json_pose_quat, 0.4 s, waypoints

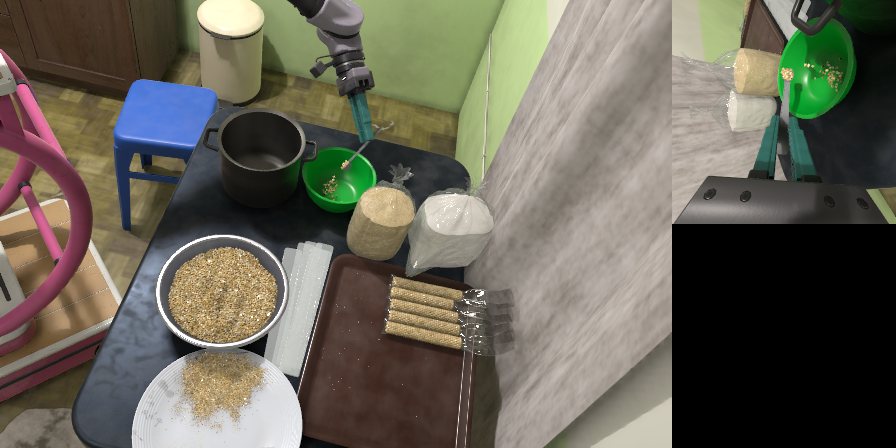R 919 -459 845, -16 -80 -58, 1 59 -81, 14. Camera 250 -1116 1740, 43 44 -79, 82 -55 13
{"arm": {"position": [0.919, -0.459, 0.845], "rotation": [0.071, -0.042, -0.888, 0.453], "gripper": 0.014}}

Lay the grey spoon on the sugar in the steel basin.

{"arm": {"position": [0.905, -0.471, 0.862], "rotation": [-0.111, -0.310, -0.780, 0.532], "gripper": 0.000}}
